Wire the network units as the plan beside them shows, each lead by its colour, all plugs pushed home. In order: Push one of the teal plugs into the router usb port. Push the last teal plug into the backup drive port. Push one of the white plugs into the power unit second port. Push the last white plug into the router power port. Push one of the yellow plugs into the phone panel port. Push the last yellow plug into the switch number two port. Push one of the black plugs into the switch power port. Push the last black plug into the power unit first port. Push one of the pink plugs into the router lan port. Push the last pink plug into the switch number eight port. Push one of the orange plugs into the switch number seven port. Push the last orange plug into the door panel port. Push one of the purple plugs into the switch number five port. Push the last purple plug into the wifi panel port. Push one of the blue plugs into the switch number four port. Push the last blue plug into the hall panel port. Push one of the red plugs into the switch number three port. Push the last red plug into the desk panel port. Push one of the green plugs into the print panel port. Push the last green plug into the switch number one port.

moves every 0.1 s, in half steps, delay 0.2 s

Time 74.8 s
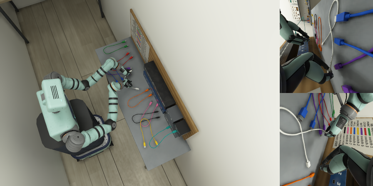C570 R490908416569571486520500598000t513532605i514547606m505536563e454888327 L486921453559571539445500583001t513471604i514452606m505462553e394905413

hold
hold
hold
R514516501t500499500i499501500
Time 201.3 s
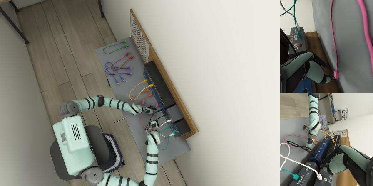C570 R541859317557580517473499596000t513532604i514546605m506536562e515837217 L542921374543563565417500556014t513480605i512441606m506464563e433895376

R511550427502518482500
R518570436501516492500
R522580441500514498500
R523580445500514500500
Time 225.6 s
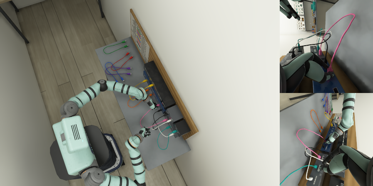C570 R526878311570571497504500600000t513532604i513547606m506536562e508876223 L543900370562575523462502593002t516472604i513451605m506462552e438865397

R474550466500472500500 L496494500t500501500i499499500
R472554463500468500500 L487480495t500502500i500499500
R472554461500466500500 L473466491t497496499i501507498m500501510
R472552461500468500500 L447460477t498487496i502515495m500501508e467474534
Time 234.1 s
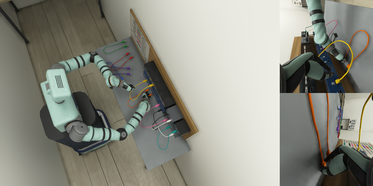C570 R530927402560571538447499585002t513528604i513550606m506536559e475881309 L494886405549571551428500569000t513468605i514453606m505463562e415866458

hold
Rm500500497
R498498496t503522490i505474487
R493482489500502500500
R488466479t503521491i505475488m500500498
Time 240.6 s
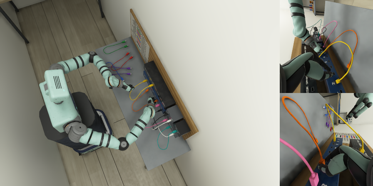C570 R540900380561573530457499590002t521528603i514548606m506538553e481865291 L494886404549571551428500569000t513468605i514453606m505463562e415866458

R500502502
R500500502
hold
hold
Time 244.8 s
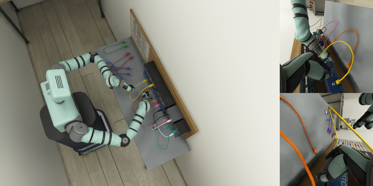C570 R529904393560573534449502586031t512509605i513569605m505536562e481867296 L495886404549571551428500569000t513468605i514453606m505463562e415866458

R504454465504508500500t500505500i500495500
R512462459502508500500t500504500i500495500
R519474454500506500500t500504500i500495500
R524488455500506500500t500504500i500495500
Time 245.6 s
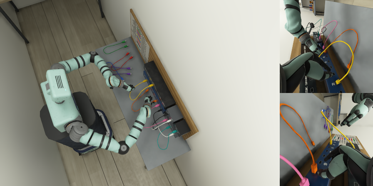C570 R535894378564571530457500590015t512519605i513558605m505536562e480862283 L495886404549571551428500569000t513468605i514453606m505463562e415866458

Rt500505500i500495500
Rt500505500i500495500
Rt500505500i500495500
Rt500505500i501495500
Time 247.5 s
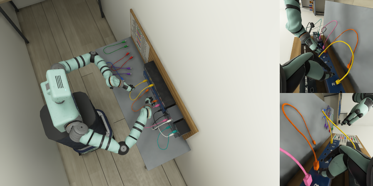C570 R535894378564571530457500590014t513521605i513558605m505537562e480862284 L495886404549571551428500569000t513468605i514453606m505463562e415866458

R503516506
R503516506
R503514506
R500506504
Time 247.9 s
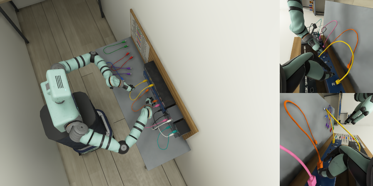C570 R537899379564571530457500590014t513521605i513558605m505537562e480865286 L495886404549571551428500569000t513468605i514453606m505463562e415866458

hold
hold
Rt500504500i500497500
Rt500506500i500495500
hold
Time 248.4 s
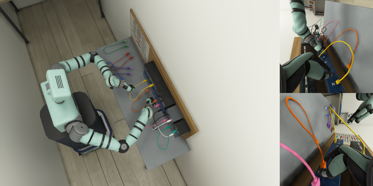C570 R537901380564571530457500590014t513521605i513558605m505537562e480866287 L495886404549571551428500569000t513468605i514453606m505463562e415866458

Rt500505500i500495500
Ri500495500
Rt499500500i500495500
hold
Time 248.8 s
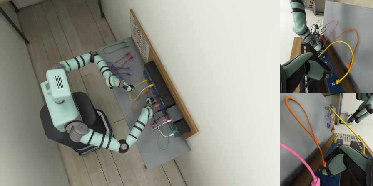C570 R537901380564571530457500590006t513526605i513553605m505537562e480866287 L495886404549571551428500569000t513468605i514453606m505463562e415866458

Rt501512496i502490496m500500499
Rt502522492i503482492m500500497
Rt504530487i505476487
Rt503528487i505477488m500500497
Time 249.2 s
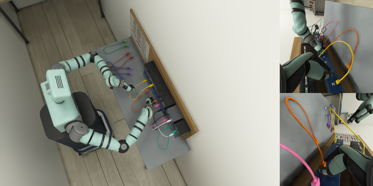C570 R537901380564571530457500590004t513527605i513549605m505537561e480866287 L495886404549571551428500569000t513468605i514453606m505463562e415866458

Rt503527488m500500497
hold
Ri505476488m500500497
hold
hold
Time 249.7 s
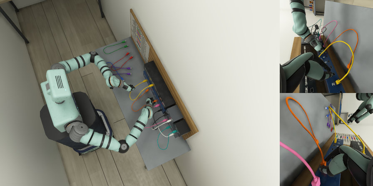C570 R537901380564571530457500590003t513528604i513549605m505537556e480866287 L495886404549571551428500569000t513468605i514453606m505463562e415866458

Rm500500498
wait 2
R502496504t504531485i506472485m500501498
R507496505t504532484i506471484
R511496507
R513496509
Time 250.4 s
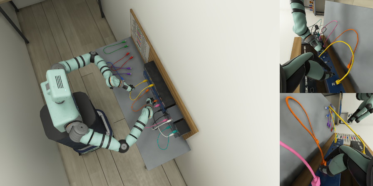C570 R538901380564571530457500590003t514528604i513549605m505538553e480866287 L494886404549571551428500569000t513468605i514453606m505463562e415866458

R513498507i506471483
R509500505t501531484
R500500502
R492500497
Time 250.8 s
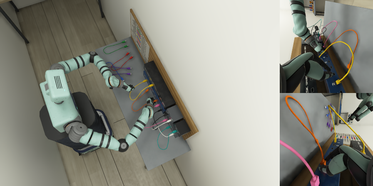C570 R538900380564571530457500590003t516529604i514549605m505538553e480866289 L494886404549571551428500569000t513468605i514453606m505463562e415866458

R492498497
hold
hold
R500496502t503533482i506470482
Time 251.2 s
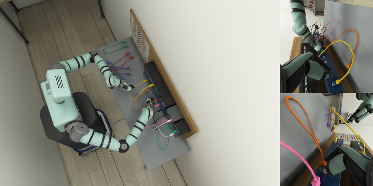C570 R538901380564571530457500590003t513528604i513549605m505538553e480866287 L495886404549571551428500569000t513468605i514453606m505463562e415866458

R505496506t504534481i507469481
R509498507i507468480
R513498509
R517498508
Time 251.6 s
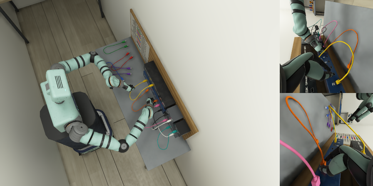C570 R538901380564571530457500590002t514529604i514549605m505538553e480866288 L494886404549571551428500569000t513468605i514453606m505463562e415866458

R519498510
hold
hold
R507500505
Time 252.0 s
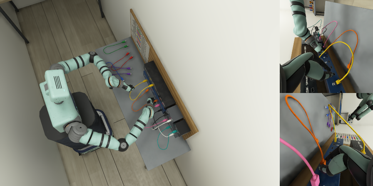C570 R539900380564571530457500590002t517529604i514549605m505538553e480866290 L494886404549571551428500569000t513468605i514453606m505463562e415866458

R498500502
R498500502
hold
hold
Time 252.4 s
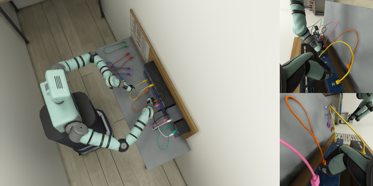C570 R539901380564571530457500590002t516529604i513549605m505538553e480866288 L495886404549571551428500569000t513468605i514453606m505463562e415866458

R502498500
R506498497
R508498499t503534481
R512496501
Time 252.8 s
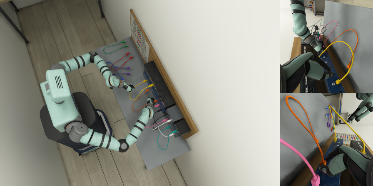C570 R539901380564571530457500590002t515529604i513549605m505538553e480866288 L495886404549571551428500569000t513468605i514453606m505463562e415866458

R514496503500502500500
R517498504
R517498504
R514500503
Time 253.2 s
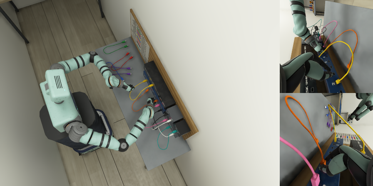C570 R539900380563571530457500590002t516529604i514549605m505538553e480866289 L494886404549571551428500569000t513468605i514453606m505463562e415866458

R506500497
R497498494
R497498494
hold
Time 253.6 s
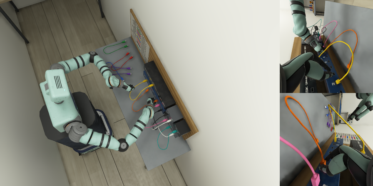C570 R539900380564571530457500590002t516529604i514550605m505538553e480866288 L495886405549571551428500569000t513468605i514453606m505463562e415866458

R498496496
hold
hold
Rt503527488i505474487
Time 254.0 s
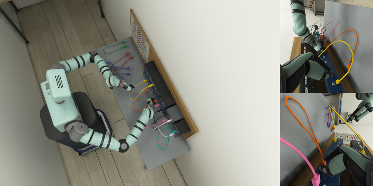C570 R539900379564571530457500590002t515529604i513550605m505538553e480866287 L495886405549571551428500569000t513468605i514453606m505463562e415866458

Rt501510497i502491497
Rt500499500i500501500
Rt500499500
Rt500498500i499501500
Rt500498500i500501500
Rt500494500i500504500m500500501
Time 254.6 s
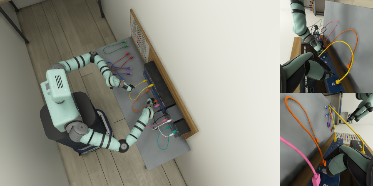C570 R539900379564571530458500591006t514527604i513553606m505538553e480866287 L495886404549571551428500569000t513468605i514453606m505463562e415866458

Rt499494500i500506499m500501503
Rm500500504
Rt499497500i500502500m500499507
Rt499498500
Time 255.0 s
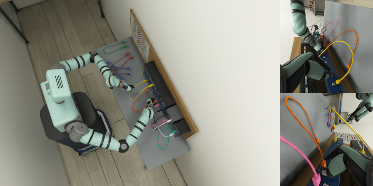C570 R539900379564571530458500591012t514523604i513557605m505538555e480866287 L495886404549571551428500569000t513468605i514453606m505463562e415866458

Rt499498500m500498504
R496494498m500500503
R492482497t499498501e501486494
R483468496t500502501i500497500
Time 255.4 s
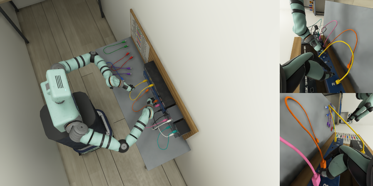C570 R539900379564571530458500591014t513521604i513558605m505536561e480866287 L495886404549571551428500569000t513468605i514453606m505463562e415866458

R474460501t500504500i500495500
R467466511500498500500t500506500
R467486530500494500500t500506500i500495500
R468510545500490500500t500505500i500495500
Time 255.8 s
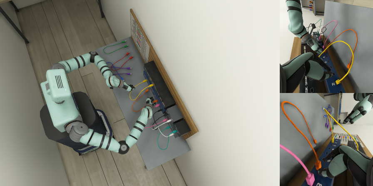C570 R535894379564571530458500591011t513523605i513555605m505537562e480861284 L495886404549571551428500569000t513468605i514453606m505463562e415866458

R473530549500488500500t500505500i500495500
R477542547500488500500t500502500i500497500
R479548546500488500500t501510497i502490497m500500499
R477548549500486500500t500503500i500498500m500499500
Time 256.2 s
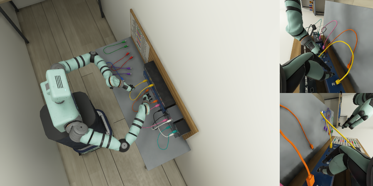C570 R529898388561571535451500587002t513528605i513550606m505537563e481866291 L495886404549571551428500569000t513468605i514453606m505463562e415866458

R477546549500486500500t501508497i501493497m500500499
R477546549500488500500t501509496i501492496m500500498
R477544547498488500500t501504498i501496498m500500499
R480542544496490502500t499492501i499508501
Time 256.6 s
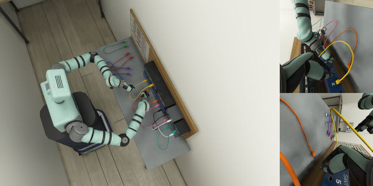C570 R525910399557571541442500582000t513534603i514544604m505537562e479873302 L495886404549571551428500569000t513468605i514453606m505463562e415866458

R482536538496492504500t499485502i498515502m500500501
R485530532496492504500t499485502i498515502m500500501
R490516517t500490501i499510501m500500501
R494502505
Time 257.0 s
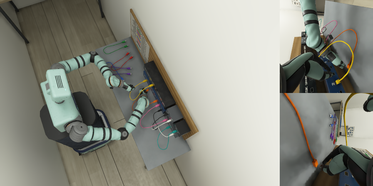C570 R521919408552574543436500577006t513526604i513553605m505537561e477877313 L495886405549571551428500569000t513468605i514453606m505463562e415866458

hold
hold
hold
hold
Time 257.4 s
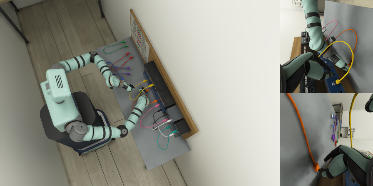C570 R521921410551574543435500576016t513520605i513559605m505537562e476877314 L495886404549571551428500569000t513468605i514453606m505463562e415866458

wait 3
R498496498
hold
hold
R504502500498494500500
R510508501498488500500
R511512505500484500500
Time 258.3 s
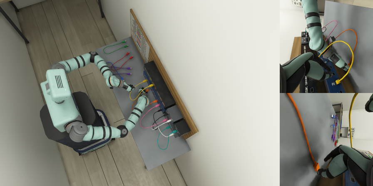C570 R522921410550574544434501575016t513519605i513559605m505537562e476877315 L495886404549571551428500569000t513468605i514453606m505463562e415866458

R509516505500484500500t500504500i500496500
R507520505500490500500t500506500i500494500
R505518506t500506500i500494500
R500510502t500505500i501494500
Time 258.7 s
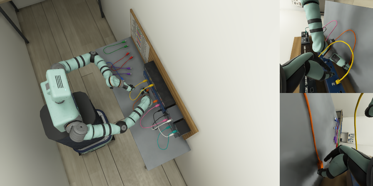C570 R524926411545575549426500567011t513523605i513556606m505537562e474877324 L495886405549571551428500569000t513468605i514453606m505463562e415866458

Rt500505500i501494500
Rt501505500i501494500
hold
Rt501510497i502488496m500500499
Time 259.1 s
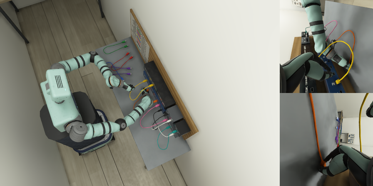C570 R524927412545574549426500567005t513527605i513552606m505537562e474877326 L494886404549571551428500569000t513468605i514453606m505463562e415866458

Rt502519492i504480491m500500497
Rt502521491i504478490
Rm500500497
Rt505525489i500475488m500500497
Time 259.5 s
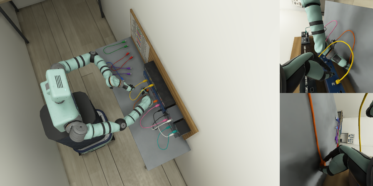C570 R524926412545574549426500568002t511529604i518549606m505537560e474877326 L494886405549571551428500569000t513468605i514453606m505463562e415866458

Rt507527488i503474487
Rt508527488m500500497
hold
R498496496t507526489i505476489m500500498 L498494498
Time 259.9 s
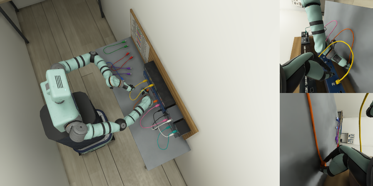C570 R524927412545575549426500568002t511528604i513549605m506537557e474877326 L495886404549571551428500569000t513468605i514453606m505463562e415866458

R495482492500502500500t505525489m500500498 L503474490
R491464487502504498500t503522491i504479491m500500498 L508450479
R488456479504512496500t501514495i502486495m500500498e518494438 L511428469
R487452471506520495500t501512496i502488496m500501498 L512416463
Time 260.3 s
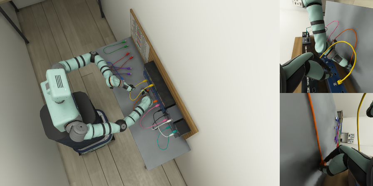C570 R524924410546574548427501569002t514529604i513550606m506537554e475878321 L496881403549571551428500569000t513468605i514453606m505463562e417863456

R487446455506522497500t501514496i502486495 L511424469
R490438441504520498500t501516495i503484494 L508444479
R497430428502516498500t501518494i503482493 L503468490
R504426423500514500500t502519492i504481492
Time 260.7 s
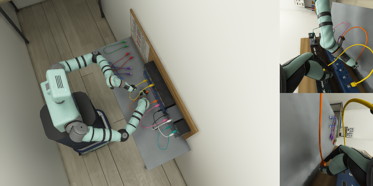C570 R522913401556571543439500579003t514528605i513550606m506538553e479873301 L499866396549571551428500569000t513468605i514453606m505463562e424854451

R507424427500514500500t502520492i504480491
R509420433500516502500
R511416434500516504500i500479490
R514416436501514508500t504522491i504477490
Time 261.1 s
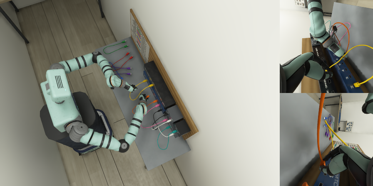C570 R524897384561571536449500586003t513529604i514550606m506538552e480863284 L499865396549571551428500569000t513468605i514453606m505463562e424853450

R516414438503514514500t503523490
R520412442506514517500i504476489
R532420457503512514500
R542434476501508510500t503522491
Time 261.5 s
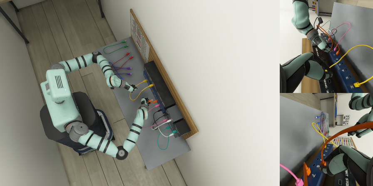C570 R527879370558575531459493591003t513529604i513550606m506538552e478851273 L499865395549571551428500569000t513468605i514453606m505463562e424853450

R542458496t502516494i502482493
R533480511t503517494i502481492
R517492510t503519493i501479491
Rt504521491i499477489
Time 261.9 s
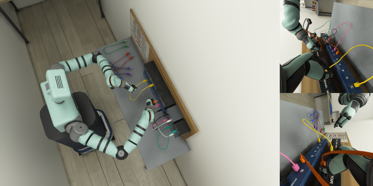C570 R536870368555578530463491592002t513529604i519550606m506538552e480848277 L499865396549571551428500569000t513468605i514453606m505463562e424853450

Rt507520492i494478489
Rt510519493i498478490
Rt510520492i502480491
R498496502i503481492
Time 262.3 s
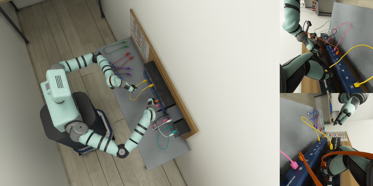C570 R537870368556578530463491592003t512528605i514549606m506538552e480848277 L499865395549571551428500569000t513468605i514453606m505463562e424853450

Rt503520492i503483493
hold
Rt500521492i503480492
R494496501
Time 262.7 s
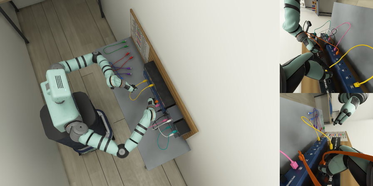C570 R537870369556578530463491592003t518528605i513549606m506538552e480848277 L499865396549571551428500569000t513468605i514453606m505463562e424853450

Rt499521491i504480491
R496496502t498520492
Rt498519493i504481492
hold
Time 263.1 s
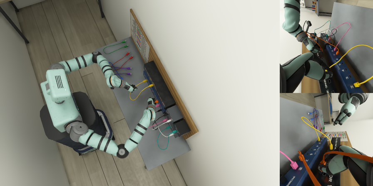C570 R537870369556578530463491592003t517529604i513550606m506538552e480848278 L499865396549571551428500569000t513468605i514453606m505463562e424853450

Ri504480491
hold
hold
Rt499521491
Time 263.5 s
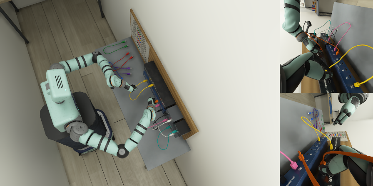C570 R537870369556578530463491592003t516528605i513549606m506538552e480848278 L499865396549571551428500569000t513468605i514453606m505463562e424853450

hold
Rt499522491i504479491
Rt500523491i504478490
Rt501524490i505476489
